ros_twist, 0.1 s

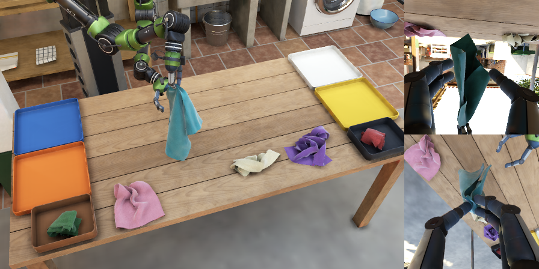R 680 -5 450, 0 0 -100, -64 77 0, 3, tips 0 -9 145, 12 12 147, -12 11 147. L 521 60 177, 90 -27 -34, 30 95 4, 59, tips 0 39 145, 12 -38 147, -12 -37 146. Base. Camera 1622 -606 1393, -53 41 -74, 62 79 0

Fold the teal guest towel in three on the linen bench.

right_twist: {linear: {x: -0.002, y: 0.019, z: 0.017}, angular: {x: 0.00, y: 0.00, z: -0.25}}
right_gripper: {position: 0.000}
right_thumb: {thumb_x: 0.000, thumb_y: 0.000, thumb_z: 0.000}
right_index: {index_x: 0.000, index_y: 0.000, index_z: 0.000}
right_middle: {middle_x: 0.000, middle_y: 0.000, middle_z: 0.000}
left_twist: {linear: {x: 0.008, y: -0.019, z: -0.016}, angular: {x: -0.02, y: -0.02, z: 0.18}}
left_gripper: {position: 0.059}
left_thumb: {thumb_x: 0.000, thumb_y: 0.000, thumb_z: 0.000}
left_index: {index_x: 0.000, index_y: 0.000, index_z: 0.000}
left_middle: {middle_x: 0.000, middle_y: 0.000, middle_z: 0.000}
cmd_vel: {linear: {x: 0.000, y: 0.000}, angular: {z: 0.00}}
